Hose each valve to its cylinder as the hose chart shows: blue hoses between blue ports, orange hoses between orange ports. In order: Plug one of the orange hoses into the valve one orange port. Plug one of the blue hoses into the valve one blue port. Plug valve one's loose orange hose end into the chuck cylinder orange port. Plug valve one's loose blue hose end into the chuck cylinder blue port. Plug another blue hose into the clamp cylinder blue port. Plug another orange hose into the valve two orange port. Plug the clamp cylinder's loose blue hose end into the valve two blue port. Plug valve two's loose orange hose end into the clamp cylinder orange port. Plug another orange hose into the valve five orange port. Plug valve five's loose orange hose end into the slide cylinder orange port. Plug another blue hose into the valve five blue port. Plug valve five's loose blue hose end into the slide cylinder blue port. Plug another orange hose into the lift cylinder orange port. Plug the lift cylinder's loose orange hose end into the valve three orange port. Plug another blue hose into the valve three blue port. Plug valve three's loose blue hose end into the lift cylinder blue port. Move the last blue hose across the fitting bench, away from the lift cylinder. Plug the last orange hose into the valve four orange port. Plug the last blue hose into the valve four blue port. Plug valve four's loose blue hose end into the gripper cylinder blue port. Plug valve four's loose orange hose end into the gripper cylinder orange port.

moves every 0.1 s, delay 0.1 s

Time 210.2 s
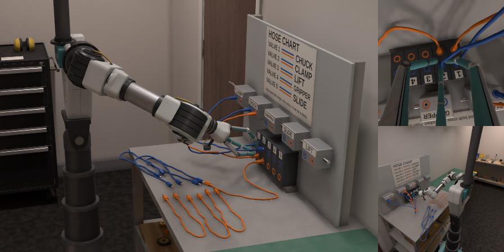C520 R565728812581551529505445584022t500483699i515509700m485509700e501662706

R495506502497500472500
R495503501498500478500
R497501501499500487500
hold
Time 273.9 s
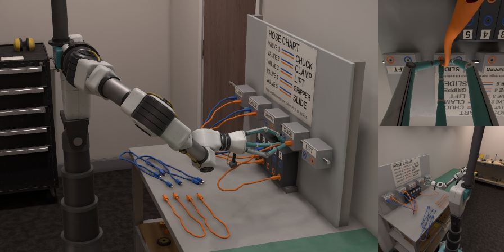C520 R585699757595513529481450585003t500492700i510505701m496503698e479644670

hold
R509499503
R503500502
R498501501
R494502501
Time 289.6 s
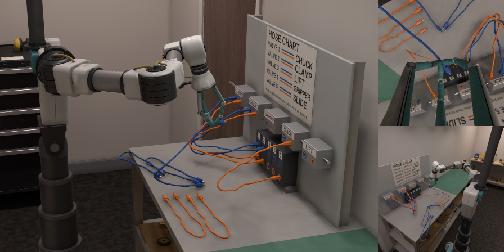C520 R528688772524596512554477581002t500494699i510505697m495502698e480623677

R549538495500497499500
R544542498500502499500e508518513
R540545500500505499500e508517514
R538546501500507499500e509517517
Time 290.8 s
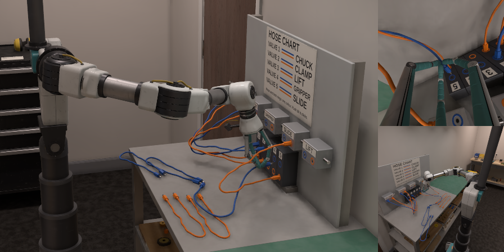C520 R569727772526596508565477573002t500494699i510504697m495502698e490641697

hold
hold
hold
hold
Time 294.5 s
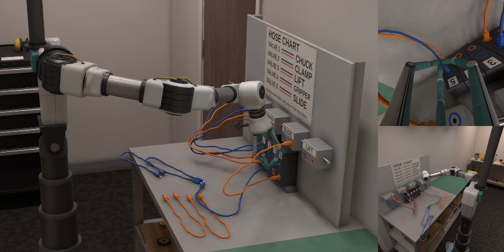C520 R577727774525597506570478568003t500492700i510502697m495500698e493641706

hold
hold
R502497501
hold
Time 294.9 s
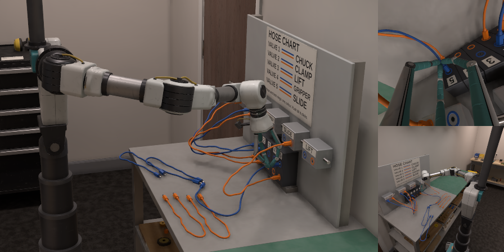C520 R578727774525597506570478568003t500491700i510501697m495500698e493641708

R502498501500500498500t500496500i501505503m494507502
R500498501501498494500t500490499i506509503m488511502
R498500500501495488500t500490499i506511503m487512502
R493502499501491480500t500495500i504505501m488513503
R489504498501488473500t500501500i501500500m498501500
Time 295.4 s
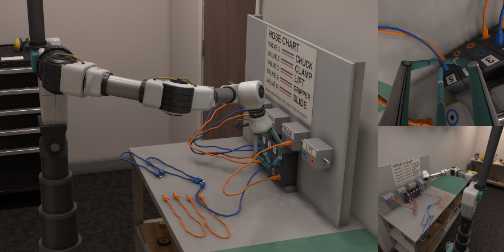C520 R579727775530595508567473569022t500482699i514509700m485509699e492642704

R487505499501486469500i499498499m503497499
R487505500501486468500t500501500m504496499
R488506501500486467500m502498500
R489506501499487466500
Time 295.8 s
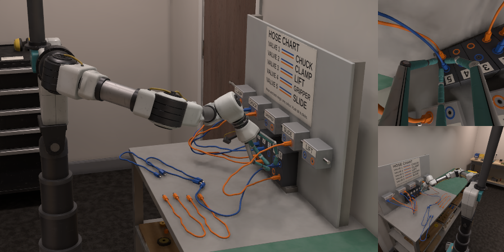C520 R578728774558580514544455578022t500483699i515509699m485510699e486648690

R490507501498488466500e477538479
R492506500497490466500e478539486
R494507499496491465500e480539493
R495507500496492466500e482539499
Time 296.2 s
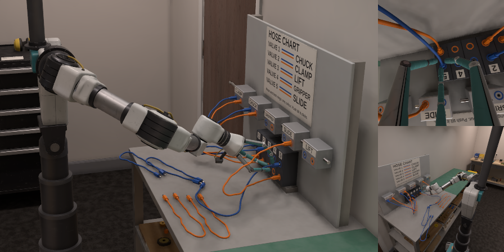C520 R576728774582553522513446583022t500483699i515509699m485509699e478660682

R495507500497493470500e486532503
R497505500498495476500
R498502500499497485500
R498500501
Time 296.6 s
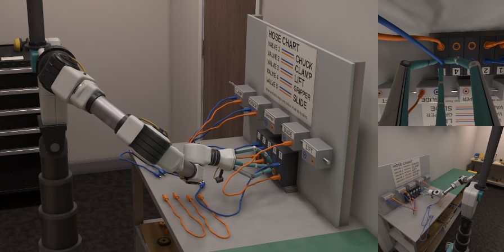C520 R576729774593523527487449585022t500483699i515509699m485509699e473672682

hold
hold
hold
Rt500508501i492495501m508495501
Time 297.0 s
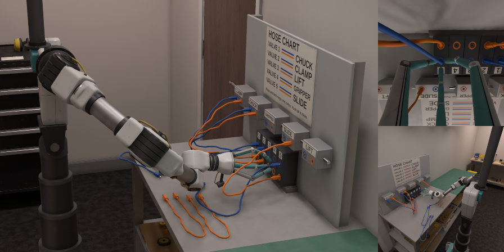C520 R576729775594517528483450585022t500483699i515509699m485509699e473673683

hold
Rt500509500i492495500m508495500
hold
hold
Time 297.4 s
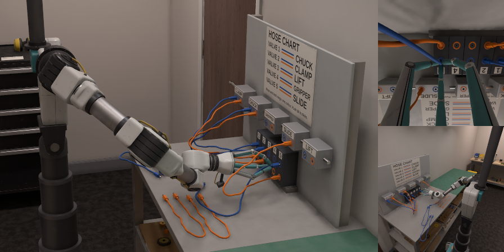C520 R576729775594517528483451585004t500491700i508505700m493504700e473673683

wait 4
R502498502
R506498502499501500500
R509497503
R512496503m503498498
R514495503t500504499i496498499m503498498
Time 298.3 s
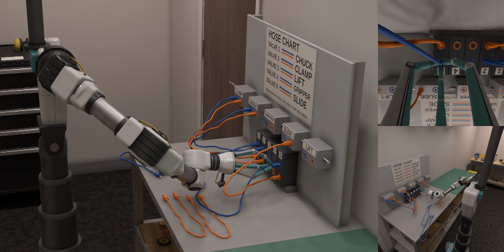C520 R577729775594517528484451586004t500491700i508504700m494504700e473673684

R515495502t500506497i493497497
R516495502t500509496i488496496m499499501
R518494502t500511495i484496495m498500503
Rt500513495i485497496m499499503
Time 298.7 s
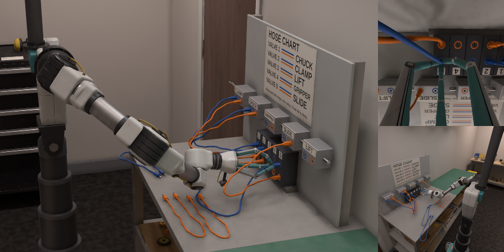C520 R579728775594518528484451586003t500491700i510504700m497502696e474673685

R513496502t500514495m500497502
hold
hold
R508498501
R503499501
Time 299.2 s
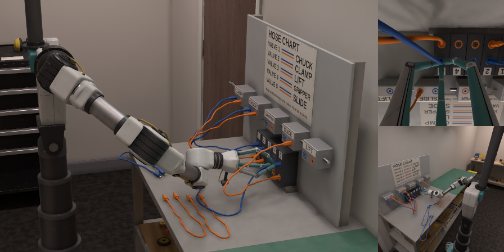C520 R579728775594518528484451586002t500493699i510505700m497503697e474673685

R498501500
R494502500
R493502501t500500501i487495496m496499503
Rt500498502i488495496m496496503
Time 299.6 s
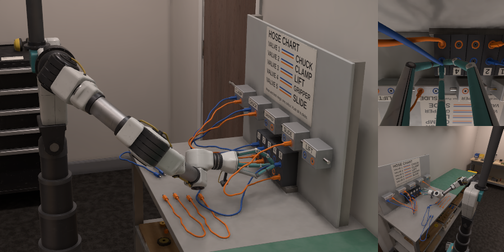C520 R579728775595517528484451586003t500495699i509508700m496505699e473674685

Rt500497502m496495502
Rt500500501i491496497m500494501
Rt500503499m504495498
Rt500506497m508496496
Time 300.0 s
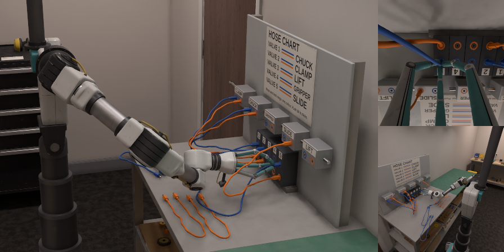C520 R578729775595517528484451586005t500490702i502506699m490502702e473674685

Rt500505497i508504500m505502497
Rt500506496i506503499m507503497
Rt500507495i507502498m509503496
R498498501t500506497i508504500m510499496
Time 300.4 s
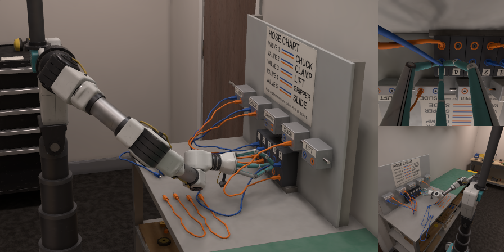C520 R578729775595517527484451586006t500494698i507510698m493506700e473674684

Rt500502500i511506501m510496495
Rt500499502i510506502m510491496
Rt500498502m509488496
Rt500498502m506487498
